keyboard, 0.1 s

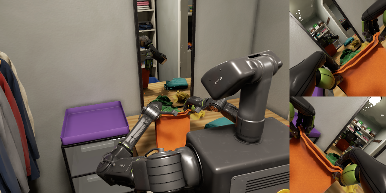R 202 577 1087, -27 87 42, -46 -50 73, 2, tips 16 39 124, 22 57 125, 3 55 125, -13 51 122, -28 53 109. L 43 575 1053, 7 87 49, -12 50 -86, 1, tips 14 -38 124, 20 -55 126, 4 -55 125, -13 -48 122, -27 -49 109. Base. Camera 1580, -2 40 92, 100 6 0

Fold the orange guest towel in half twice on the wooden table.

R> w3 x2 L> f1 w3 x1
